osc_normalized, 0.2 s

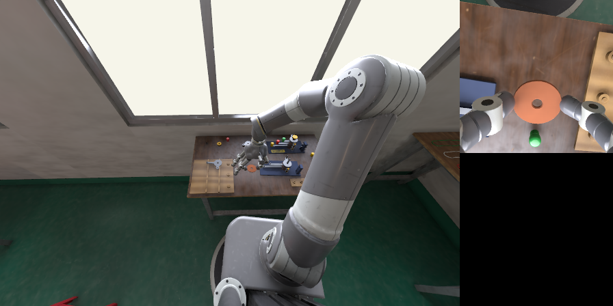R 458 86 874, -16 2 -99, -20 98 6, 48, tips 0 -35 175, 30 96 176, 0 36 177, -30 100 175. Base. Camera 14 164 1596, 59 6 -81, 10 -100 0

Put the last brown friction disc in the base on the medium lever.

[0.099, -0.248, 0.055, -0.012, -0.077, -0.012, 0.57, 0.000, 0.000, 0.000, 0.000, 0.000, 0.000, 0.000, 0.000, 0.000, 0.000, 0.000, 0.000, 0.000, 0.000, 0.000]
